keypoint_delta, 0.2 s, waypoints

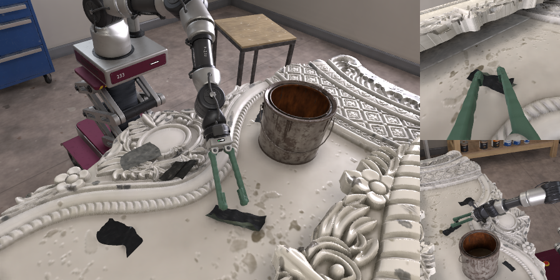R 75 598 440, 24 51 -82, -96 -2 -29, 35. Camera 1370, 2 67 74, 100 -3 0

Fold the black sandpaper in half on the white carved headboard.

R456489488537510539559510517
